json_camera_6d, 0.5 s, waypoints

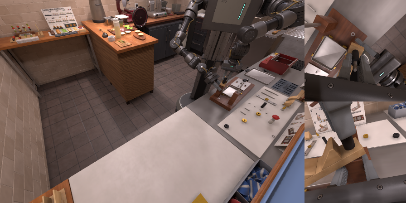R 517 -101 954, 60 77 -24, -77 45 -46, 32. L 517 -162 895, 0 70 71, -91 -30 30, 17. Base. Camera 1580, 0 -70 -71
{"right": {"position": [0.517, -0.101, 0.954], "rotation": [0.242, -0.455, -0.857, -0.766, 0.452, -0.457], "gripper": 0.032}, "left": {"position": [0.517, -0.162, 0.895], "rotation": [-0.424, 0.643, -0.637, -0.906, -0.304, 0.296], "gripper": 0.017}, "base": [0.000, 0.000, 0.000]}

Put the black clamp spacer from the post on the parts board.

{"right": {"position": [0.517, -0.102, 0.953], "rotation": [0.241, -0.456, -0.856, -0.766, 0.453, -0.457], "gripper": 0.022}, "left": {"position": [0.521, -0.227, 0.829], "rotation": [-0.424, 0.642, -0.639, -0.906, -0.304, 0.296], "gripper": 0.000}, "base": [0.000, 0.000, 0.000]}
